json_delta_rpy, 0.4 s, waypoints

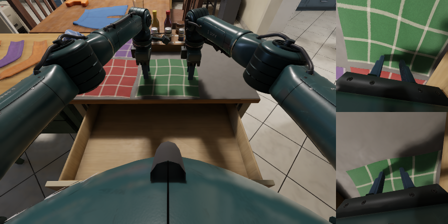R 637 -94 768, 0 0 -100, -100 2 0, 42. L 642 91 769, 0 0 -100, -100 2 0, 42. Base. Head 0 52. Camera 104 0 1182, 62 0 -79, 0 -100 0

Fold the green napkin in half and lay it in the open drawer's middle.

{"right": {"position": {"x": 0.1, "y": -0.1, "z": -5.1}}, "left": {"position": {"x": 0.0, "y": 0.3, "z": -5.1}}, "head": {"pan": 0.1, "tilt": 0.0}}
